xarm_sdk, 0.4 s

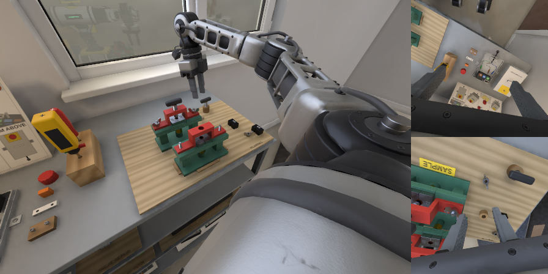R 470 -435 161, -19 -1 -98, 25 -97 -4, 44. L 405 161 505, 0 0 -100, 0 100 0, 110. Base. Head -48 44. Camera 95 -61 431, 49 -54 -69, -74 -67 0
right.set_servo_cartesian([470.5, -435.2, 161.5, -177.7, 10.5, 15.2])
right.set_gripper_position(338)
left.set_servo_cartesian([404.6, 161.4, 505.2, -179.9, 0.2, -179.9])
left.set_gripper_position(850)
base.move(0.0, 0.0, 0.0)
head.move(-47.7, 43.7)

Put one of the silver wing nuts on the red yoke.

right.set_servo_cartesian([488.5, -451.6, 80.3, -180.4, 12.2, 4.4])
left.set_servo_cartesian([404.7, 161.3, 505.1, -179.9, 0.1, -179.9])
